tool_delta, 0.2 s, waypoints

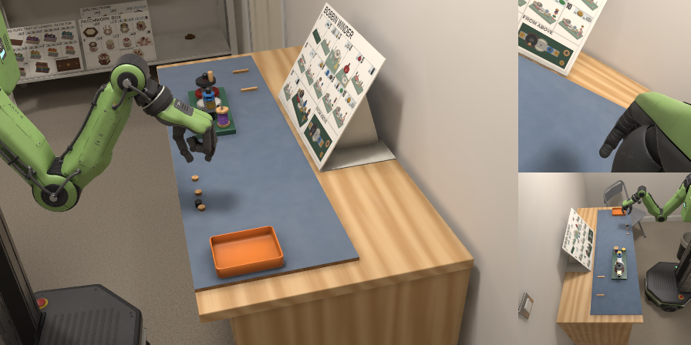R -166 637 1034, 0 100 0, 100 0 -3, 12, tips 15 28 124, 15 66 125, 7 43 74, -10 40 66. Base. Camera 780, -4 55 83, 100 6 0

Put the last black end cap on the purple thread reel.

R501496519500500499505t500496500i499504500m500500500r500500500 B500500500
